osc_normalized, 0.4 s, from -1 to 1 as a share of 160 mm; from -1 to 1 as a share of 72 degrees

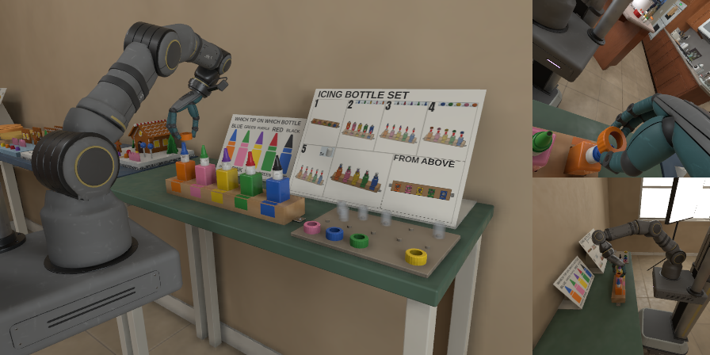R 397 257 165, 0 -1 -100, -95 31 0, 26, tips 13 19 104, 21 57 105, 6 57 105. Base. Camera -97 -661 329, 62 74 -28, 76 -65 -4

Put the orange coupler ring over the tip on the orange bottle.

[-0.008, 0.015, -0.002, 0.000, 0.000, 0.000, 0.72, 0.000, 0.000, 0.000, 0.000, 0.000, 0.000, 0.000, 0.000, 0.000, 0.000, 0.000, 0.000]
